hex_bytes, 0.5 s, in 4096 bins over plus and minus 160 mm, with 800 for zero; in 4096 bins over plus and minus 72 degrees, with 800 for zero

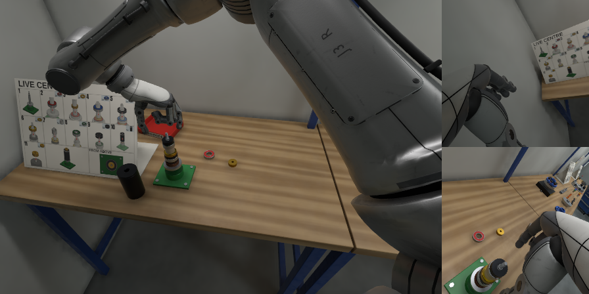R -160 345 472, -1 100 0, 98 1 21, 49, tips 11 7 134, 16 95 135, 7 47 80, -11 43 71. L -628 57 118, 0 100 0, 34 0 -94, 104, tips 9 10 133, 25 -112 135, 7 -113 135, -11 -113 131. Base. Head -20 41. Camera 558, 0 66 75, 100 0 0

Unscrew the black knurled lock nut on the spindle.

82182FA307FB7FB99688C800800800800800800800800800800800800800800800800800800000800800800800800800800800800800800800800800800800800
